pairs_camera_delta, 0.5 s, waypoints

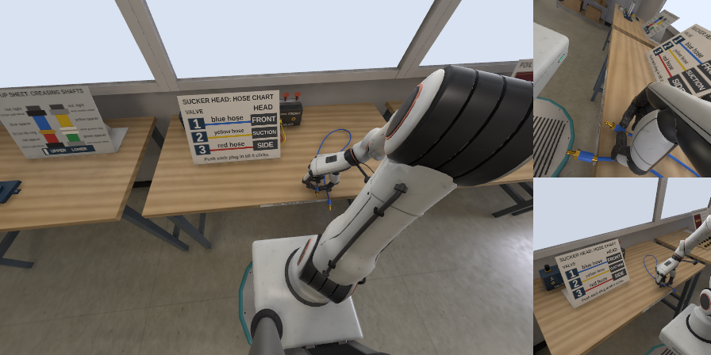R 213 49 766, -3 65 76, -97 -21 14, 0, tips 25 51 154, 26 79 156, 9 62 101, -14 57 91, -30 56 81. Base. Camera 1518, 0 -56 -83

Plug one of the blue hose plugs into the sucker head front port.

position x=+0 y=-13 z=-19 rotation rx=-0.2 ry=+0.0 rz=+0.0 grip=+1 thumb thumb_x=+2 thumb_y=+16 thumb_z=-8 index index_x=+2 index_y=-16 index_z=-9 middle middle_x=+0 middle_y=+0 middle_z=-8 ring ring_x=+0 ring_y=+1 ring_z=-8 little little_x=+1 little_y=+2 little_z=-6 | base forward=+0 left=+0 turn_left=+0.0
